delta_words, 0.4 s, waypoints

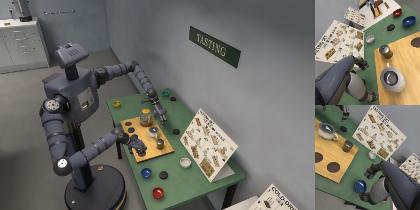R -126 1012 960, 0 100 0, 96 0 29, 44, tips 15 17 124, 24 76 125, 6 76 125, -10 40 66, -21 39 59. L 13 1039 1307, 0 100 0, -67 0 74, 74, tips 15 -2 124, 24 -92 126, 6 -91 126, -10 -40 65, -21 -39 59. Base. Camera 1186, 0 56 83, 100 0 0

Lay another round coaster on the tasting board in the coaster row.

R right 0t500500500i500500500m500500500r500500500l500500500 L right 132 down 81 away 33 ccw 4 open 1t500500500i500500500m500500500r500500501l500500500 B500500500
